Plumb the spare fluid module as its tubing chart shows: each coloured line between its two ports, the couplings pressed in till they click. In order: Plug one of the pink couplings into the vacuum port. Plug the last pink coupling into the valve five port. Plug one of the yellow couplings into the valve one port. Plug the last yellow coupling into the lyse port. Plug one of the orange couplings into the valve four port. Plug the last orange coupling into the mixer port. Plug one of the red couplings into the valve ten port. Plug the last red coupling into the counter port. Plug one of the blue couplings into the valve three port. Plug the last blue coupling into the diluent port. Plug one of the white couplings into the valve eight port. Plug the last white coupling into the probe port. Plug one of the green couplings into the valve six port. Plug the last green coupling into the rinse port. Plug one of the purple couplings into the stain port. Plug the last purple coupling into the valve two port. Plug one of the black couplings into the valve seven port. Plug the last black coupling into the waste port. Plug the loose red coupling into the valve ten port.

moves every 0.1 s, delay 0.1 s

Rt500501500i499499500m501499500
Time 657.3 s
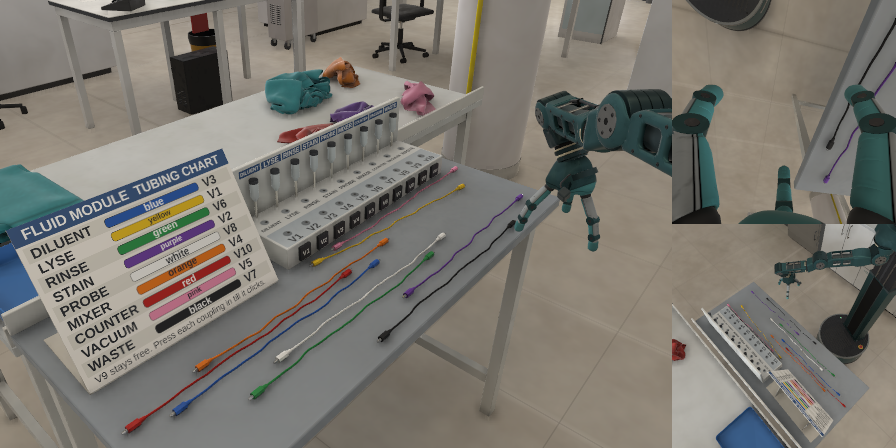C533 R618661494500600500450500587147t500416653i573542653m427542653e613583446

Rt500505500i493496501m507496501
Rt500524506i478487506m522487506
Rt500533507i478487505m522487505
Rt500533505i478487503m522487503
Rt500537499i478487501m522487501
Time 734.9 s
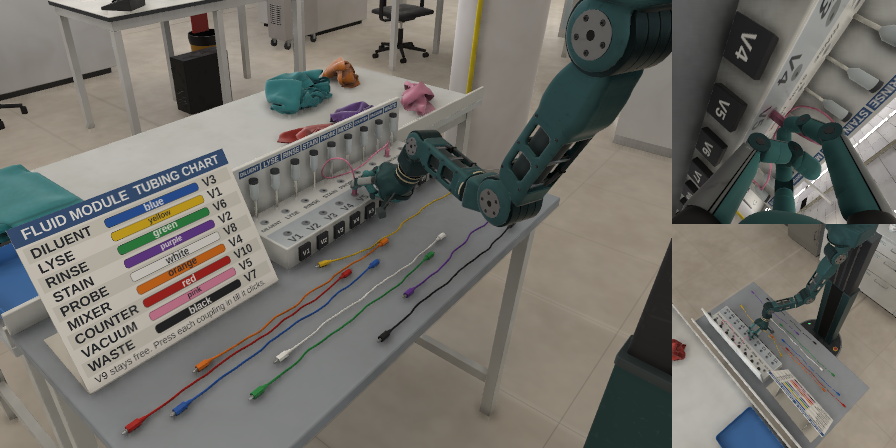C533 R515667549433544560467410529013t500529606i507504651m493504651e576625461

hold
R499500500
R499497501
R499496501
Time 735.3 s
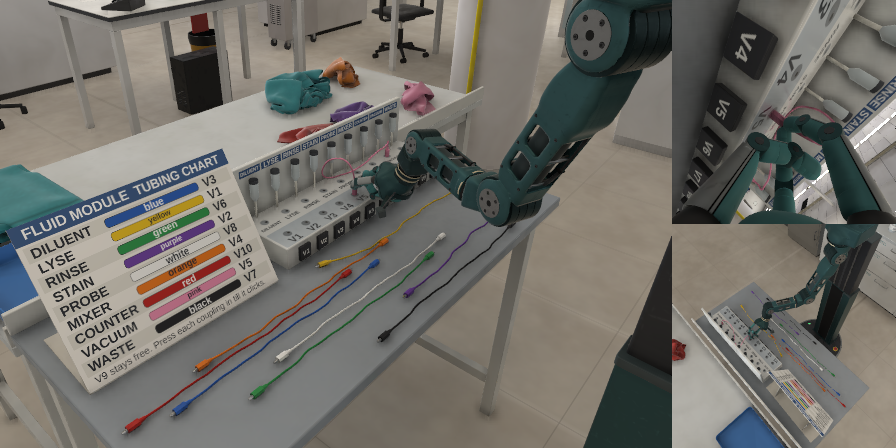C533 R515667549434545560467410530013t500529606i507504651m493504651e576625461

hold
hold
hold
Rt500500499i505503499m495503499
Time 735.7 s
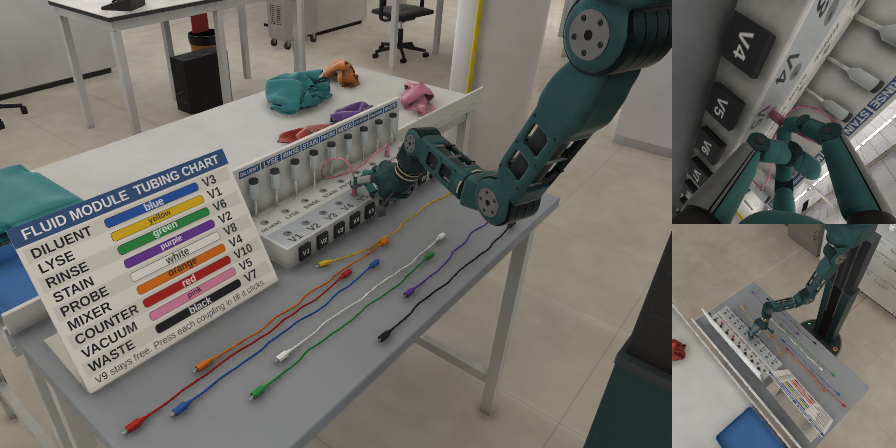C533 R515667549434545560466411530013t500529606i507504651m493504651e576624461

Ri509505499m491505499
Rt500500499
Ri510506500m489506501
Ri504503502m496502502
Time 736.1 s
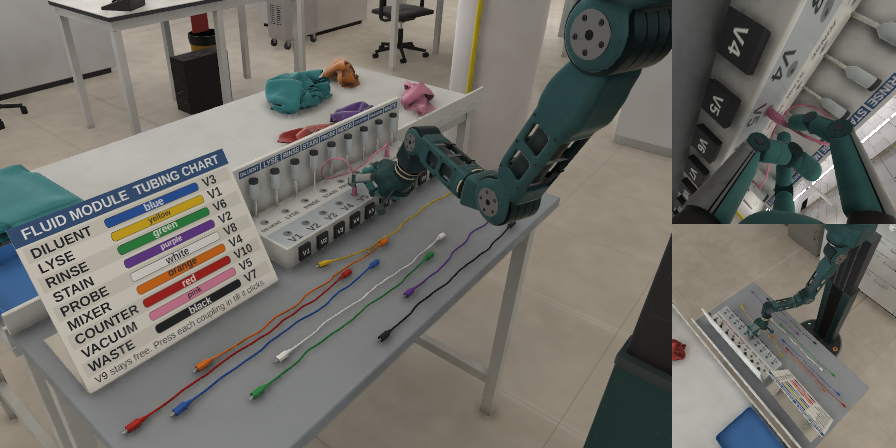C533 R515666550434544560467410529024t500529605i514508650m486508649e576624461

Rt500500501i501501502m499500502
Rt500501502i498499503m502499502
hold
hold
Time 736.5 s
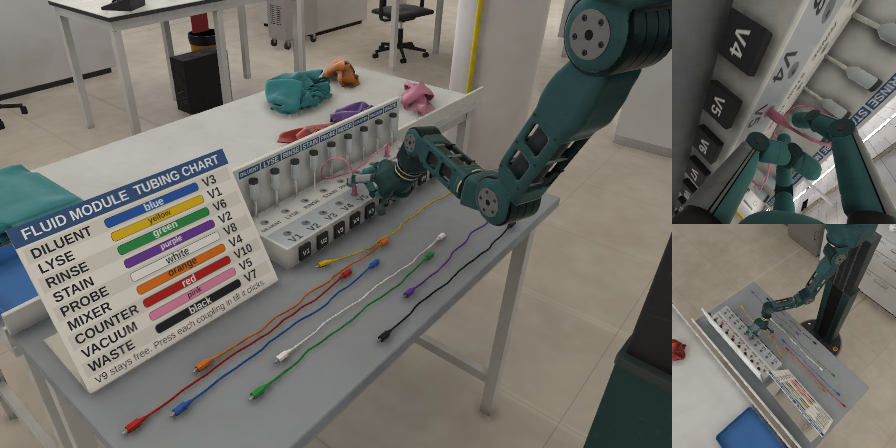C533 R515666550434545560467411530028t500529606i517510652m484509652e576624461

hold
R508494493
R517487485
R525478478
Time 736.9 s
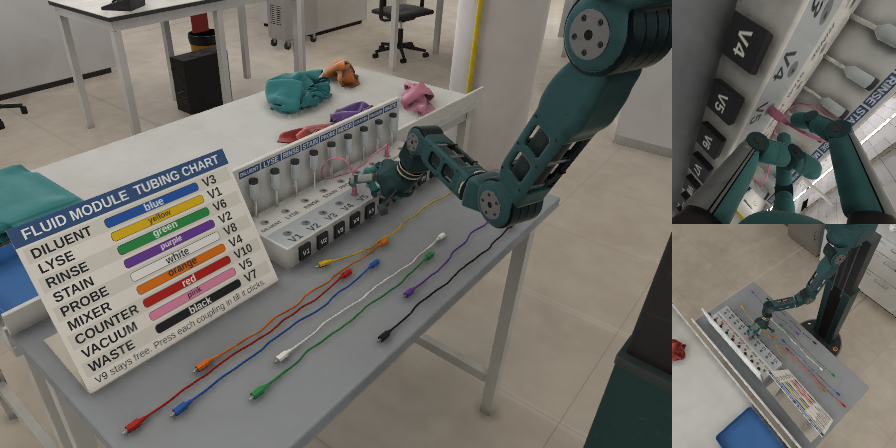C533 R517665548434545560466411530027t500530607i515509653m485509652e577625460

R527469475
R523459479
R515453485
R504453491498502502500
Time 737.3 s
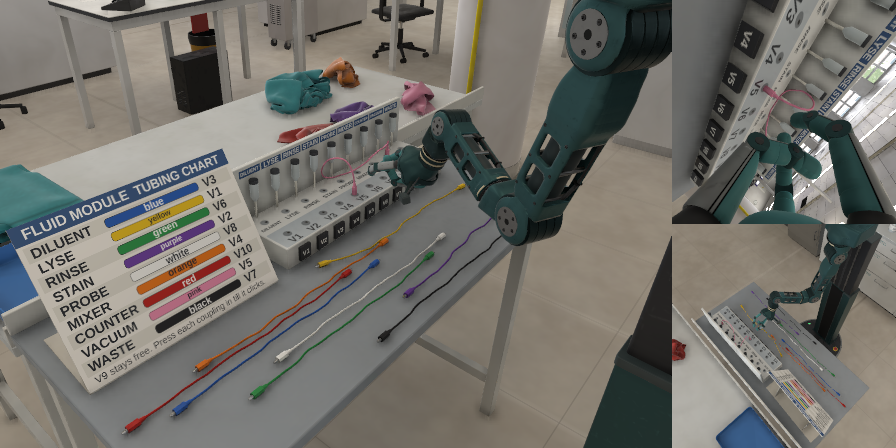C533 R527650538434545560467411530027t500530607i515509653m485509652e582628451

R495459494495505504500
R487475494492507506500
R483489492489509508500
R481498490487511509500
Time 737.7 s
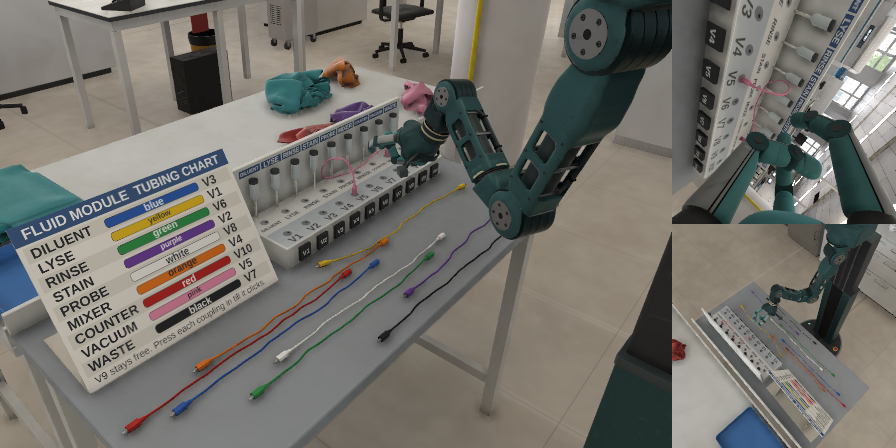C533 R525636535436546561475412540027t500530607i515509653m485509652e580627454

R481500489487511509500
R481501489487510508500
R482502489486510508500
R483502489486511508500
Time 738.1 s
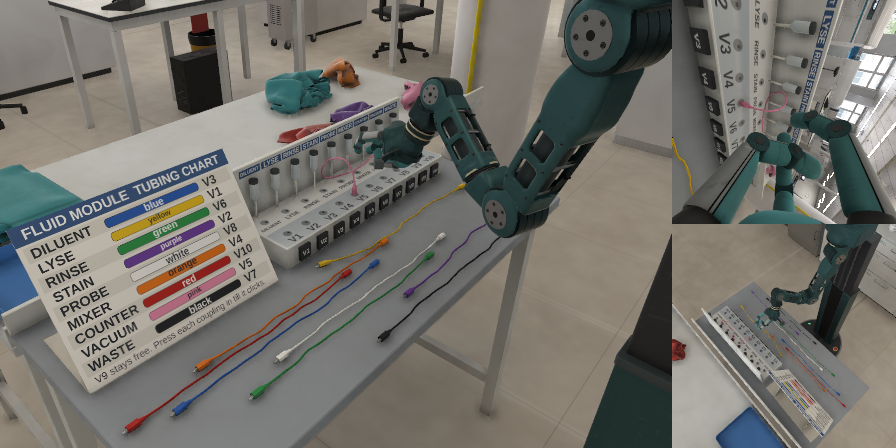C533 R517636531440550562494419559027t500530607i515509653m485509652e578627455

R484503489486510507500
R485503489485510506500
R486503489484510506500
R488504489484509505500
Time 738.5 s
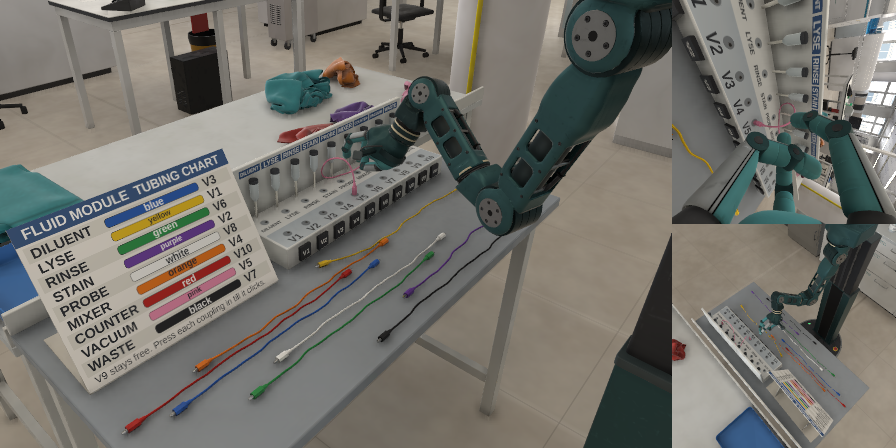C533 R510638526444558560512434574027t500530607i515509653m485509652e575626456

R489505489484509504500
R490504489484509504500
R492504489483508504500
R493505489483508504500
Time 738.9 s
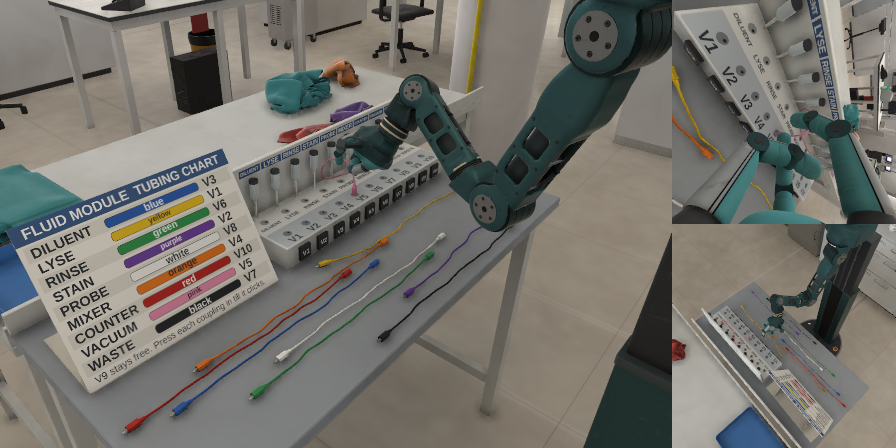C533 R505640521448568552526454585027t500530607i515509653m485509652e572625457

R494505490483508503500
R495505491483508503500
R496505491482508503500
R497506491482507502500
